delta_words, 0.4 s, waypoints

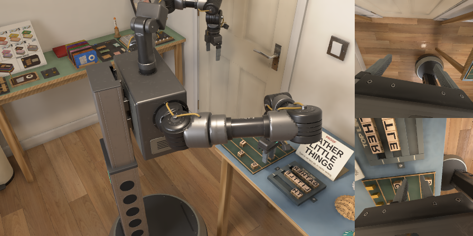R 343 1006 951, 0 100 -1, -79 0 -61, 31. L 159 845 1587, 0 100 0, 36 0 -93, 110. Base. Camera 1070, -3 63 78, 100 4 0

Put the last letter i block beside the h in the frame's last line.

R left 81 down 7 away 144 ccw 5 L right 0 B500500500
